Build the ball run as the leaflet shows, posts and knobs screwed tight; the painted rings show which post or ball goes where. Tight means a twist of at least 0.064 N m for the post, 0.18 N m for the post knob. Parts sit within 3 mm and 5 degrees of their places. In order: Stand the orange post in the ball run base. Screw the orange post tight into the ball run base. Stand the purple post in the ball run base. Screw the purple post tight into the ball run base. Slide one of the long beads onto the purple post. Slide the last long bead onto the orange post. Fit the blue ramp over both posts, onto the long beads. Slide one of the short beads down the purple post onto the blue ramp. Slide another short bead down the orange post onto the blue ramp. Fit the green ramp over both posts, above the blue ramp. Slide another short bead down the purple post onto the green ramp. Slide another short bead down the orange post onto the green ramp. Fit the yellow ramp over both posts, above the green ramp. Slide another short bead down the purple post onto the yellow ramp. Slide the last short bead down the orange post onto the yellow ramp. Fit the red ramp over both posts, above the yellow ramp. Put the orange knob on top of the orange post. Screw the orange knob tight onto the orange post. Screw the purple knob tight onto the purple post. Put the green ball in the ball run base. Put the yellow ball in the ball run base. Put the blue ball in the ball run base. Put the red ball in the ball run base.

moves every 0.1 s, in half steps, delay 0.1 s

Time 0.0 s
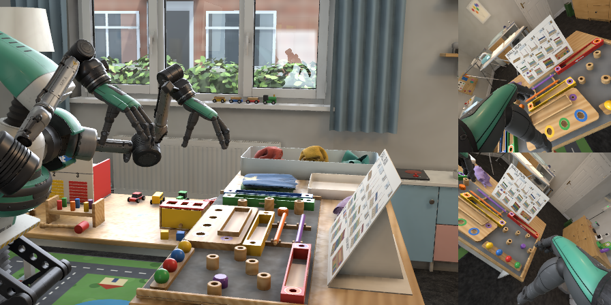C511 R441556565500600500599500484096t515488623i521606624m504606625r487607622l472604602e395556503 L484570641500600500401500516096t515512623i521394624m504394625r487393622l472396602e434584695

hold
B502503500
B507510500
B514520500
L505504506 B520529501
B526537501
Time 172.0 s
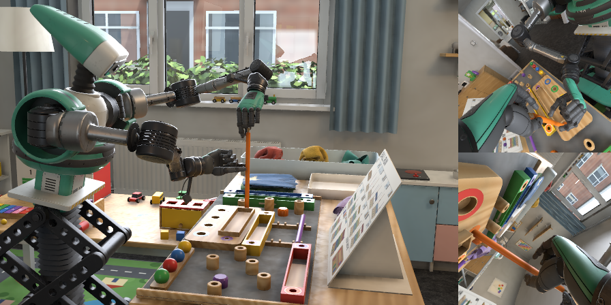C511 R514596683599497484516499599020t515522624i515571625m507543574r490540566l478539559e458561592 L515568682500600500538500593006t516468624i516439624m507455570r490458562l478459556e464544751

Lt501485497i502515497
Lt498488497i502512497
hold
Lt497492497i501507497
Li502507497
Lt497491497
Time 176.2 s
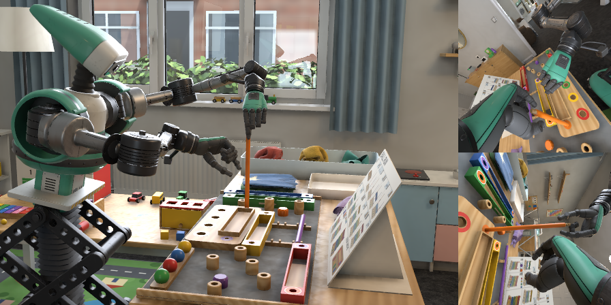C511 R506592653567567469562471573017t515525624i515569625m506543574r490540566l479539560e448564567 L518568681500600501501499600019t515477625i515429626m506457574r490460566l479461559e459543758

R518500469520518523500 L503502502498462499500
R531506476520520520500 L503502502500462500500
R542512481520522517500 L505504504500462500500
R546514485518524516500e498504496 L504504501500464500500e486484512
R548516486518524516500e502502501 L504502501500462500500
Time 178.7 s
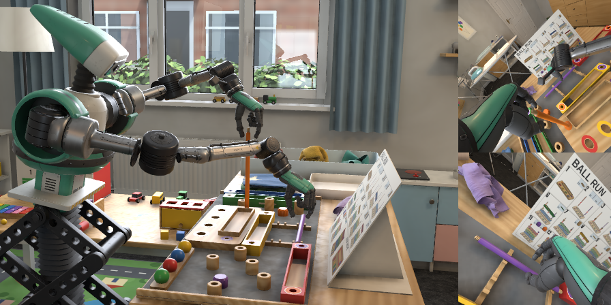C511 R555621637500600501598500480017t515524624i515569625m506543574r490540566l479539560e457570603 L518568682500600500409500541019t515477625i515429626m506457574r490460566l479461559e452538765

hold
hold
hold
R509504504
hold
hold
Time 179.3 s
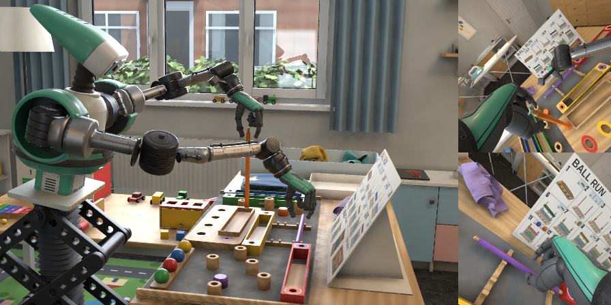C511 R556621637500600500598500481017t515524624i515569625m506543574r490540566l479539560e457570604 L518568682500600500409500541019t515477625i515429626m506457574r490460566l479461559e452538765

hold
Lt500496500i500505500
Lt500493500i500507500
Li500507500
Lt500494500i500507500
Lt500495500i501507500
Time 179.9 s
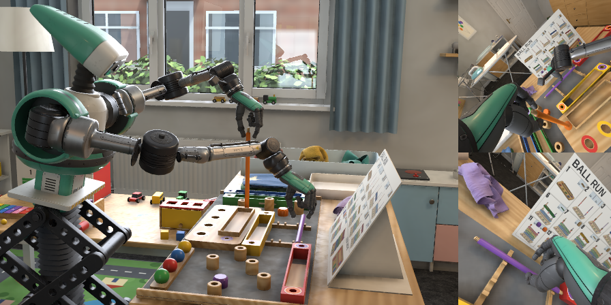C511 R556621638500600500598500481017t515524624i515569625m506543574r490540566l479539560e457569604 L518568682500600500409500541009t515471625i515436626m506457574r490460566l479461559e452538765

Lt500495500i501507500
Lt500499500i501507500
Lt500498499
Lt501489497i502510496m500500499r500500499
Lt502480493i503518492m500500497r500500497l500500498
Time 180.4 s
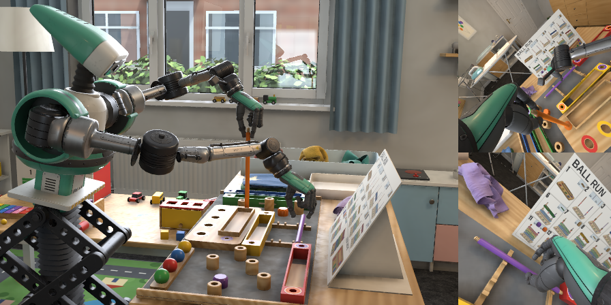C511 R556621638500600500598500481017t515524624i515569625m506543574r490540566l479539560e457569604 L518568682500600500409500541004t515469625i516443627m506457574r490460566l479461559e452538765

Lt503474490i504523488l501500497
Li504522489m500500497r500500497
Lm500500497r500500497l501499497
Lt502477491m500500497
Lm500500497r500500497l500500498
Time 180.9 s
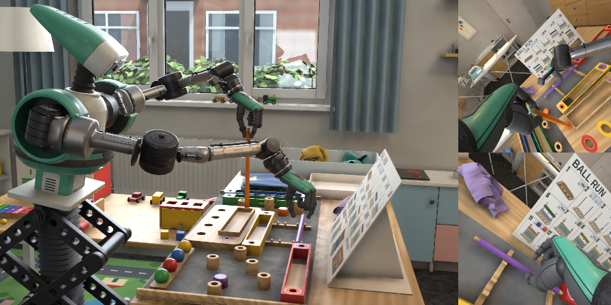C511 R556621638500600500598500481017t515524624i515569625m506543574r490540566l479539560e457569604 L518569682500600500409500541001t515466624i517444626m506457570r490460561l479460555e452538765

Lm500500497l500500498
Li503523490m500500497r500499497l500500498
L502502501500504500500
L502502501500512500500m500500497r500499498l500499498
L503502502499518502500e500492497
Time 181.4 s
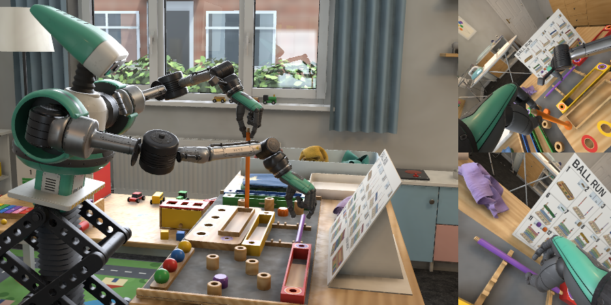C511 R556621638500600500598500481017t515524624i515569625m506543574r490540566l479539560e457569604 L518569682500600500409500542001t515466624i516444626m506457566r490459558l479460553e452538765

L503502502499520502500
L504502501500518500500m500499499r500499499l500499499
L503502500500518500500
L503502500500520500500
L503502500500520500500t501484495i503517493m500499499r499499499
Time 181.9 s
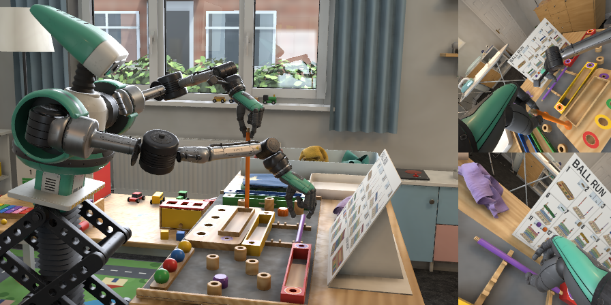C511 R556621638500600500598500481017t515524624i515569625m506543574r490540566l479539560e457569604 L518568682500600500418500557001t516466624i516444626m506456563r490458556l478458551e451539766

L503502500499520502500t500486496i502515495
L503502500499520502500t500484494i503517493
L500502500500518500500t500481493i503519492
L500502500500518500500t500479492i504521490
L501502498500520500500t501477491i505523489
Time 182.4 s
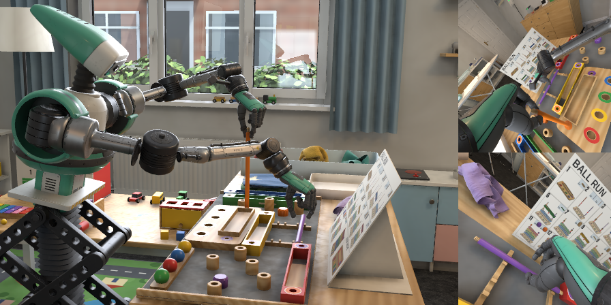C511 R556621638500600500598500481017t515524624i515569625m506543574r490540566l479539560e457569604 L518568682500600500428500570002t516466624i516444626m506455562r489457556l478458550e451540766

L501502498499520502500t500477491
L500500500499520502500
L500500500500520500500
L501502498500520500500
L501502498500518500500
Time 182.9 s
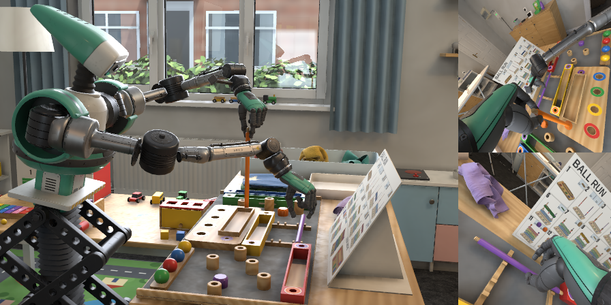C511 R556621638500600500598500481017t515524624i515569625m506543574r490540566l479539560e457569604 L518568682500600500443500582001t517466624i516444625m506455562r489457556l478458550e452541765

L501500498499518502500
L500500497499520502500
L500502497500520500500e510492490
Re500502477 L500502500500520500500e508490489
L500502500502520501500t497477491
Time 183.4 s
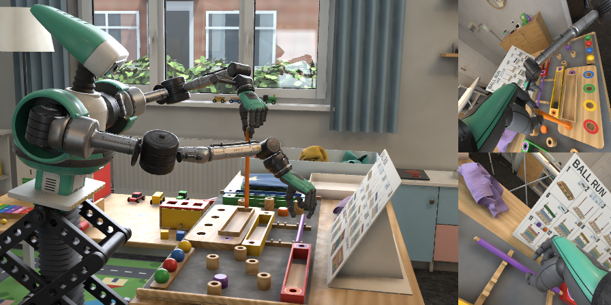C511 R556622638500600500598500481017t515524624i515569625m506543574r490540566l479539560e457570604 L518569682500600500458501591001t518466624i516444625m506455562r489457556l478458550e454542763

L498500499502520501500
L498504499499518502500t503481492i503516492
L502504501499512502500t505485494i503513494
L502504501500508500500t503503502i499492503m500502512r501503510l501503509
L502504501500506500500t503500502
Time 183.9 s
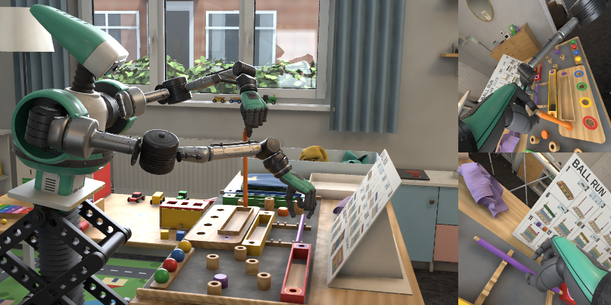C511 R556621637500600500598500481017t515524624i515569625m506543574r490540566l479539560e457569604 L518568681500600499471500596000t512460622i517451623m506455562r489457556l478458550e455542762

L500504503500506500500t503499502r500501508
L500504503502506501500t503497501
L502502501500500500500t503497499i500505498
Lt504488496i502515495m500500498r500500498l500499498
Lt505480491i504521491m500500497r500500497l501500497
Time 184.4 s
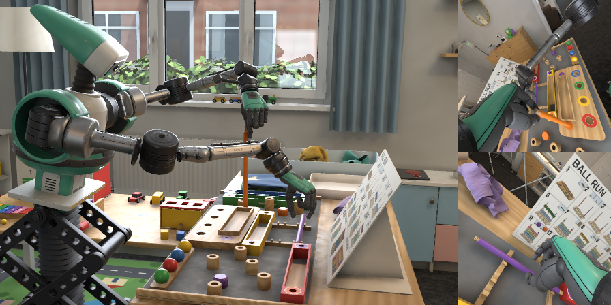C511 R556621638500600500598500481017t515524624i515569625m506543574r490540566l479539560e457569604 L518568681500600500475500597000t512459624i516445625m506457574r490460566l479461559e456542761

Lt506478491i504520491m500500497r500500497l501500497
Lt506479491m500500497r500500497l501500497
Lm500500497
Lt506486494i503513494m500500499l500500499
Lt505503499i500496499m500500502r500500502l500500502
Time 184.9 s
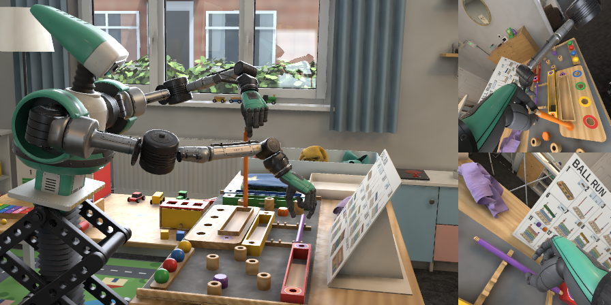C511 R556621638500600500598500481017t515524624i515569625m506543574r490540566l479539560e457569604 L518568681500600499474501597000t511457623i517450624m506457569r490460561l479461555e456542761

Lt503520502i496481501m500500505r500499504
L502504504t502522502i493478501r500500504
Lt503521501i497483501m500500503l500500502
Lt502511500i499492500
Lt500503500r500500501l500500502
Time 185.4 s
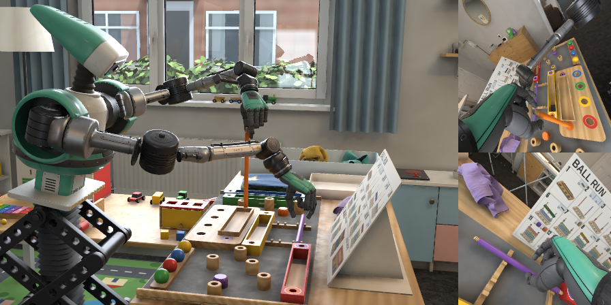C511 R556621638500600500598500481017t515524624i515569625m506543574r490540566l479539560e457569604 L518568681500600499474501597022t515479624i516428625m506457574r490460565l479461558e456542761

hold
hold
Lt500499500
L508504503500496503500
L514504505498494506500
L517508508496488509500
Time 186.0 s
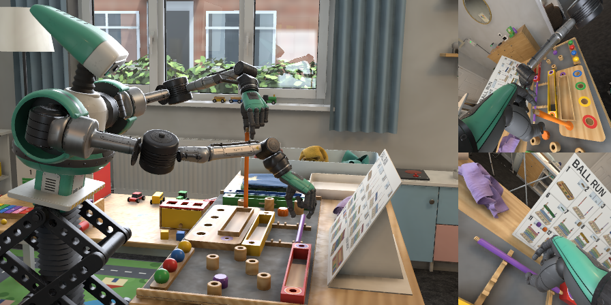C511 R556621638500600500598500481017t515524624i515569625m506543574r490540566l479539560e457569604 L519568682499600499472500596023t515480624i515427625m506457574r490460566l479461559e456542761

L520510510494480515500
L516514512490476520500
L510514510486476519500
L506516512484474518500
L504516511484474518500
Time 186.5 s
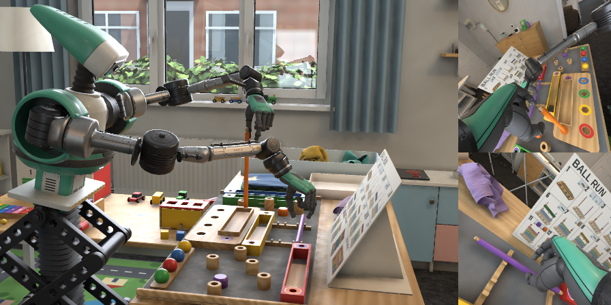C511 R556621638500600500598500481017t515524624i515569625m506543574r490540566l479539560e457569604 L521571683484598487453504588023t515480624i515427625m506457574r490460566l479461559e455545762

L504516511486476519500
L506516512484476521500
L506518512483474520500
L504516511484474518500
L504516511486474519500
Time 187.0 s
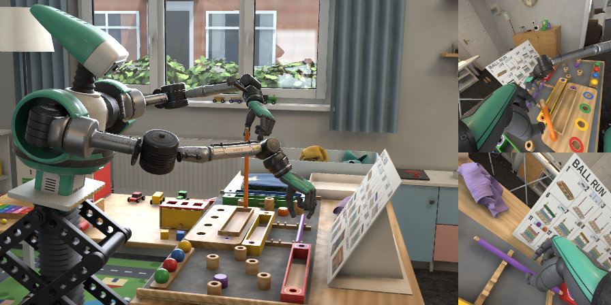C511 R556621637500600500598500481017t515524624i515569625m506543574r490540566l479539560e457569604 L521574685473592470435505575023t515480624i515427625m506457574r490460566l479461559e453547765

L504516511486474519500e484500515
L504518511483476520500e481500516
L503518512483476520500
L503516512482474517500
L500522513482474517500
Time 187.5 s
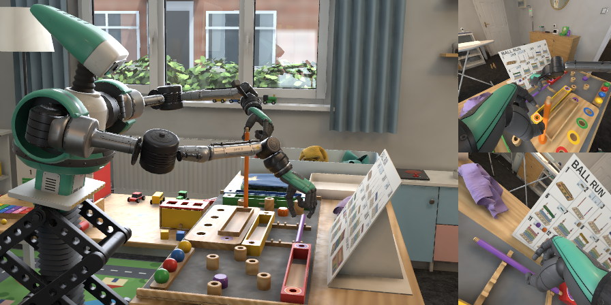C511 R556621638500600500598500481017t515524624i515569625m506543574r490540566l479539560e457569604 L521578687467579449417502556023t515480624i515427625m506457574r490460566l479461559e447550771

L498520509479476512500
L498524509477476508500
L496524509475476506500
L494524511474476505500
L494524508474476505500
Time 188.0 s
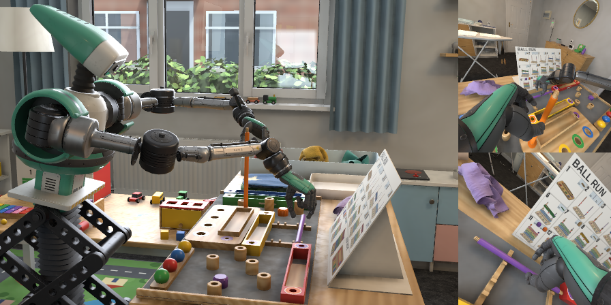C511 R556621638500600500598500481017t515524624i515569625m506543574r490540566l479539560e457569604 L520582688475564427407504535023t515480624i515427625m506457574r490460566l479461559e438554777

L495526506474476505500
L496526505474476505500
L497526508475476506500
L497526508476476505500
L495526506475476504500
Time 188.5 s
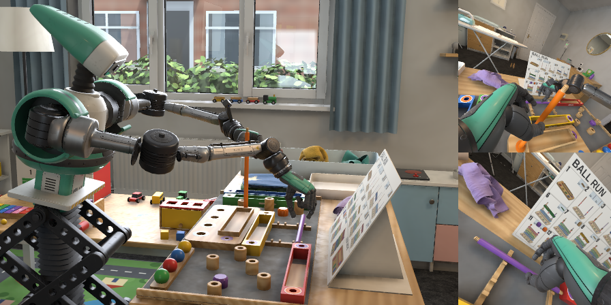C511 R556621638500600500598500481017t515524624i515569625m506543574r490540566l479539560e457569604 L519587688491544411401505513023t515480624i515427625m506457574r490460566l479461559e430556780

L494524505479482504500
L495520504485488504500e484514505
L498514503490492503500e485518504
L499516502493492502500e486522502
L499510502492494501500e487520500
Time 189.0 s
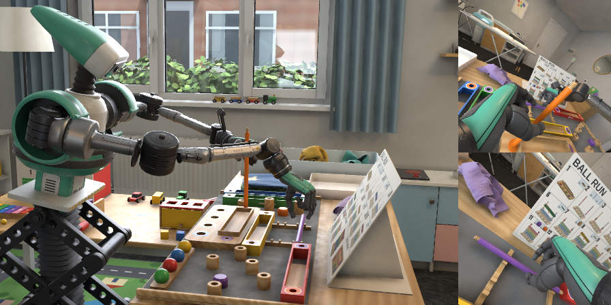C511 R556622637500600500598500481017t515524624i515569625m506543574r490540566l479539560e457570603 L518589688500533406400504501023t515480624i515427625m506457574r490460566l479461559e426559781

L496512505492492501500e484524501
L497516508489488502500e479530502
L498518506485486504500e476540499
L498518506482484504500e471544498
L498516506486486502500
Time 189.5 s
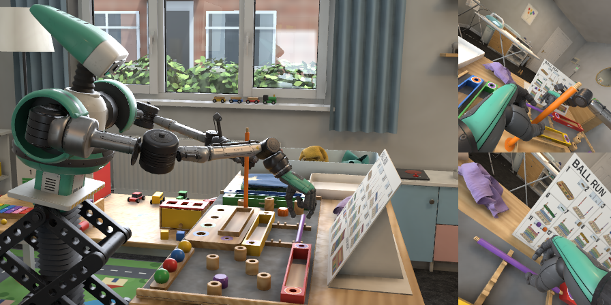C511 R556621637500600500598500481017t515524624i515569625m506543574r490540566l479539560e457569604 L517592688509523403400501491023t515480624i515427625m506457574r490460566l479461559e422568781

L498512506492490501500
L502504504494496501500
hold
hold
hold
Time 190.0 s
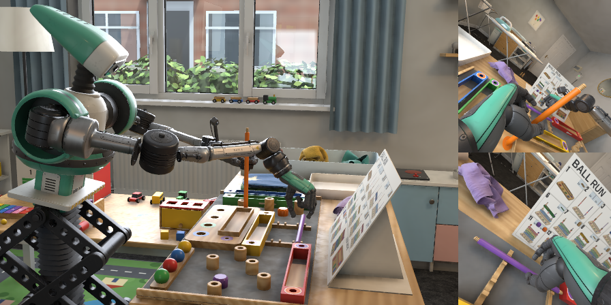C511 R556621638500600500598500481017t515524624i515569625m506543574r490540566l479539560e457569604 L516593689515517403401500485023t515480624i515427625m506457574r490460566l479461559e418575781

L503504500t500495500i500504500
L504502495500502500500
L504502488500504500500i500504500
L505504484500506500500
L504504481500508500500t501492498i501509498m500500498r500500498l500500499
L504502481500508500500t500499500i500501500m500499500r500500499l500500501
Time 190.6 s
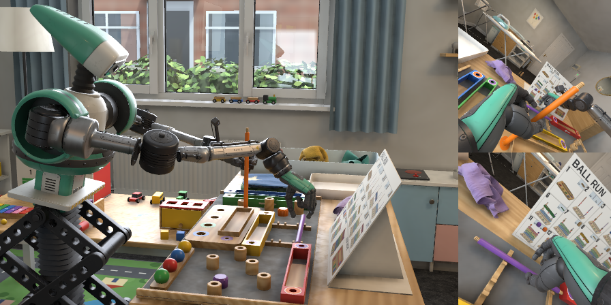C511 R556621638500600500598500481017t515524624i515569625m506543574r490540566l479539560e457569604 L517593686512517402401500488016t515475624i516431625m506457574r490460566l479461559e421575780

L504502488t500493499i500506499m500500499r500500499l500500499e512498497
L504504495502502501500t499503501i499497501m500500501r500500501l500500501e507500498
L501504498t500497500i500503500m499500500r500500501l500500499e503496500
Lt500504501i500497501m500500501l500500501e503492502
Li500498500
